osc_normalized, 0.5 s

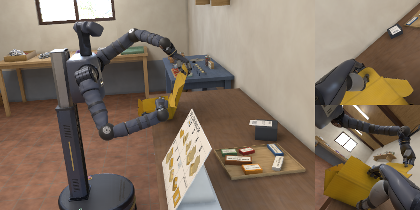R 470 -126 880, 3 79 -62, 2 62 79, 83, tips 15 -2 125, 21 96 125, 4 96 125, -13 96 122, -28 96 107. L 639 -47 1070, 0 -1 -100, -100 8 0, 0, tips 18 -60 115, 20 -70 125, 4 -69 125, -13 -70 121, -27 -84 110. Base. Camera 386 -2010 1517, 4 95 -31, 100 -6 -6

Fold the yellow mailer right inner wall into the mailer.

[-0.002, -0.003, 0.003, 0.000, 0.000, 0.000, -0.73, 0.000, 0.000, 0.000, 0.000, 0.000, 0.000, 0.000, 0.006, 0.000, 0.000, 0.000, 0.000, 0.000, 0.000, 0.000, -0.139, 0.046, 0.014, -0.036, -0.242, -0.008, 1.00, 0.000, 0.000, 0.000, 0.000, 0.000, 0.000, 0.000, 0.000, 0.000, 0.000, 0.000, 0.000, 0.000, 0.000, 0.000, 0.000, 0.000, 0.000]
